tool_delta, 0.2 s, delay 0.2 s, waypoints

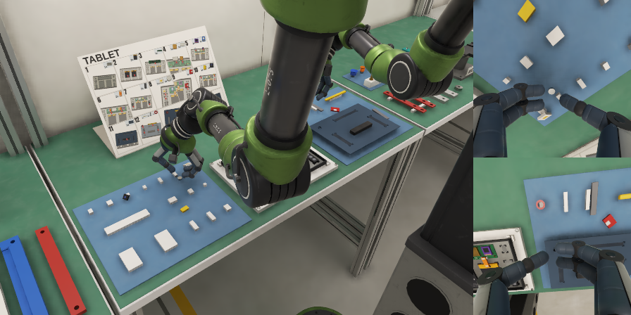R 252 619 1042, 0 100 0, 80 0 60, 8, tips 0 -13 129, 12 12 131, -12 12 131. L -144 694 769, -6 100 2, -99 -6 14, 19, tips 0 19 129, 12 -18 131, -12 -17 130. Base. Camera 722, 1 64 77, 100 -2 0

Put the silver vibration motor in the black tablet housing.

R500500500501500500499t500501500i500499500m500500500 L501499522500500500494t500497499i500503499m500503500 B501500500
